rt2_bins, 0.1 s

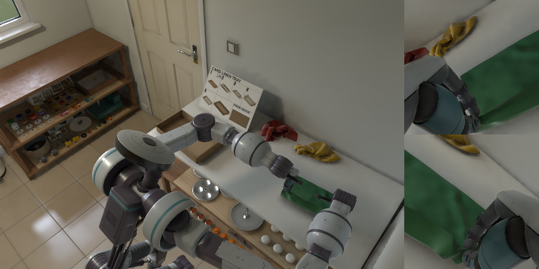R 717 -596 881, -13 -3 -99, 97 18 -13, 0, tips 23 50 151, 30 71 153, 6 70 153. L 679 -362 908, -14 -2 -99, -98 -16 14, 0, tips 22 -52 151, 30 -69 154, 6 -66 153. Base. Camera -260 -816 2293, 47 53 -71, 71 -70 -6

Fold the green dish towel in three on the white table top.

0 132 128 130 127 131 127 255 128 128 128 128 128 128 128 128 128 133 129 131 127 132 128 255 128 128 128 128 128 128 128 128 128 128 128 128
